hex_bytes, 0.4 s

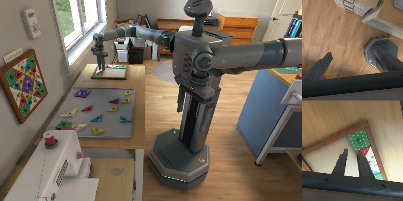R -399 679 1477, -1 100 0, -86 -1 51, 28. L 185 476 583, 0 100 0, -51 0 86, 128. Base. Camera 1594, 3 56 83, 100 -5 0

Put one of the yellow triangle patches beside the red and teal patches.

A463D97E78127F7623C748027FB803800800800000800800800
